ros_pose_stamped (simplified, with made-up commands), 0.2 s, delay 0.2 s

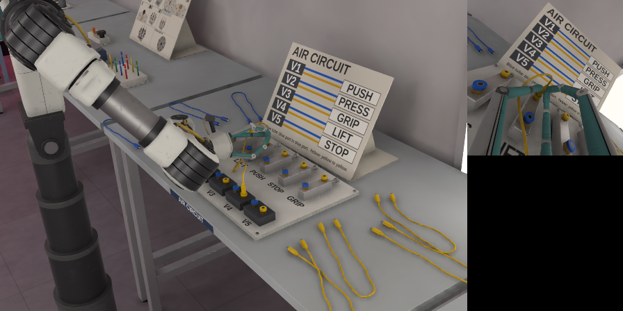R 608 28 68, 97 20 -16, 22 -97 12, 4, tips 0 -12 198, 6 5 198, -2 5 197. Base. Camera -86 -1457 902, 32 82 -48, 91 -40 -7
pose: {position: {x: 0.6081, y: 0.0275, z: 0.0684}, orientation: {x: -0.752, y: -0.120, z: -0.647, w: 0.027}}
gripper: {position: 0.0040}
thumb: {thumb_x: 0.0000, thumb_y: -0.0119, thumb_z: 0.1980}
index: {index_x: 0.0057, index_y: 0.0053, index_z: 0.1976}
middle: {middle_x: -0.0021, middle_y: 0.0051, middle_z: 0.1971}
base: {forward: 0.0000, left: 0.0000, turn_left: 0.000}

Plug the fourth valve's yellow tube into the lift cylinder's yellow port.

pose: {position: {x: 0.6091, y: 0.0262, z: 0.0712}, orientation: {x: -0.751, y: -0.120, z: -0.649, w: 0.025}}
gripper: {position: 0.0226}
thumb: {thumb_x: 0.0000, thumb_y: -0.0189, thumb_z: 0.1994}
index: {index_x: 0.0167, index_y: 0.0093, index_z: 0.1996}
middle: {middle_x: -0.0164, middle_y: 0.0089, middle_z: 0.1991}
base: {forward: 0.0000, left: -0.0002, turn_left: 0.000}
